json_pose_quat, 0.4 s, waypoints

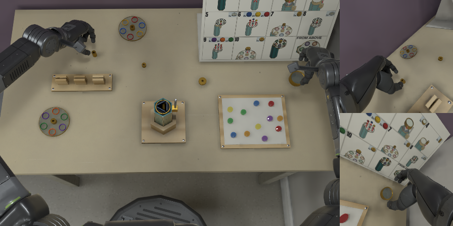R 698 -312 83, 0 0 -100, 100 10 0, 68, tips 15 5 124, 24 88 126, 6 88 125, -10 40 66, -22 39 60. L 613 369 73, 1 -21 -98, -100 7 -3, 17, tips 15 -24 124, 15 -69 125, 6 -44 74, -10 -40 66, -21 -39 59. Base. Camera 139 -16 1091, 30 7 -95, 25 -97 1
{"right": {"position": [0.698, -0.312, 0.083], "rotation": [0.001, -0.672, -0.740, 0.002], "gripper": 0.068, "thumb": [0.015, 0.005, 0.124], "index": [0.024, 0.088, 0.126], "middle": [0.006, 0.088, 0.125], "ring": [-0.010, 0.040, 0.066], "little": [-0.022, 0.039, 0.060]}, "left": {"position": [0.613, 0.369, 0.073], "rotation": [0.066, 0.678, -0.728, 0.081], "gripper": 0.017, "thumb": [0.015, -0.024, 0.124], "index": [0.015, -0.069, 0.125], "middle": [0.006, -0.044, 0.074], "ring": [-0.010, -0.040, 0.066], "little": [-0.021, -0.039, 0.059]}, "base": [0.000, 0.000, 0.000]}

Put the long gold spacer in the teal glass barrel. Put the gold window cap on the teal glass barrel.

{"right": {"position": [0.702, -0.314, 0.073], "rotation": [-0.001, -0.673, -0.740, 0.001], "ring": [-0.010, 0.040, 0.065], "little": [-0.021, 0.039, 0.060]}, "left": {"position": [0.615, 0.372, 0.063], "rotation": [0.064, 0.678, -0.728, 0.081], "middle": [0.006, -0.043, 0.074]}}
